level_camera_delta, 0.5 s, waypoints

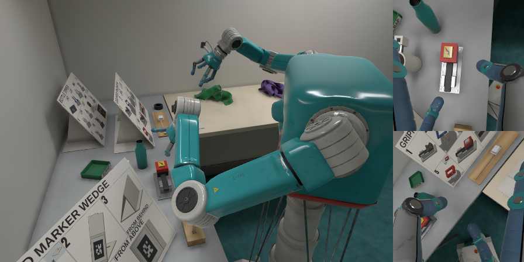R 4 379 1143, -65 76 7, 76 64 9, 43, tips 0 -29 123, 93 0 111, 0 28 123, -93 0 111. L -84 520 806, -24 87 42, 49 -26 83, 67, tips 0 40 123, 95 0 110, 0 -40 123, -95 0 110. Base. Camera 716, -1 50 87, 100 1 0

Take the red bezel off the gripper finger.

R447615494473551483501t500499500i503500497m500501500r497500497 L465563548476440496501i502500499m500500500r498500499 B500500500
